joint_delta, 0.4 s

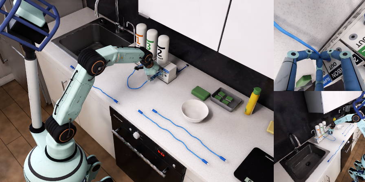R joints -6 20 86 1 36 -12, 623 70 958, 44 8 -89, 85 26 45, 4, tips 0 -10 130, 10 6 133, -7 4 130. Torso joints 160. Base. Camera -201 -886 2080, 41 58 -71, 81 -58 0

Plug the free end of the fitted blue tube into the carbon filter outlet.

R500493511500495501496t500508496i485491488m509494493 B500500500
